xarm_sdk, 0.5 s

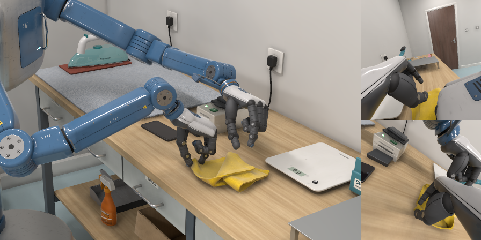R 801 -209 22, 1 1 -100, 85 53 1, 6, tips 22 47 177, 22 87 178, 9 62 105, -14 57 94, -31 56 85. L 950 -236 114, 10 -59 -80, -79 44 -43, 17, tips 21 -40 176, 22 -95 178, 9 -62 105, -14 -57 94, -30 -55 84. Camera 1087 -1848 861, -19 90 -39, 98 21 2
right.set_servo_cartesian([801.4, -208.8, 22.1, 179.6, -0.2, 121.9])
right.set_gripper_position(38)
right.move_thumb(21.8, 47.0, 176.6)
right.move_index(22.1, 87.0, 177.6)
right.move_middle(9.2, 61.7, 105.3)
right.move_ring(-13.9, 57.2, 94.0)
right.move_little(-30.5, 55.6, 84.7)
left.set_servo_cartesian([949.6, -235.9, 113.7, -151.9, -25.0, -132.2])
left.set_gripper_position(105)
left.move_thumb(21.1, -40.1, 176.2)
left.move_index(22.0, -94.7, 178.3)
left.move_middle(9.1, -61.8, 105.5)
left.move_ring(-13.9, -57.0, 93.5)
left.move_little(-30.3, -55.0, 84.3)

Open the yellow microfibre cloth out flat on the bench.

right.set_servo_cartesian([806.8, -205.7, 19.1, 180.0, -0.1, 121.9])
right.set_gripper_position(0)
right.move_thumb(21.3, 55.1, 176.6)
right.move_index(22.8, 79.0, 178.1)
right.move_middle(8.6, 61.9, 105.5)
right.move_ring(-14.4, 57.2, 94.0)
right.move_little(-30.2, 55.5, 85.1)
left.set_servo_cartesian([949.9, -235.9, 113.5, -151.9, -25.0, -132.2])
left.set_gripper_position(104)
left.move_thumb(21.3, -39.5, 176.2)
left.move_index(21.6, -93.7, 178.7)
left.move_middle(9.1, -62.0, 105.2)
left.move_ring(-14.0, -57.0, 93.3)
left.move_little(-29.9, -55.0, 84.4)
